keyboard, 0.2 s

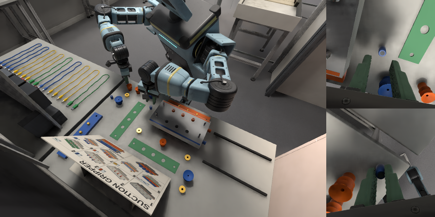R -214 701 715, -1 100 1, -29 -1 96, 14. L -46 647 508, 1 100 0, -92 1 40, 30. Base. Camera 729, 3 82 58, 100 -3 0

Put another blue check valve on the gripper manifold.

R> x7 L> f7
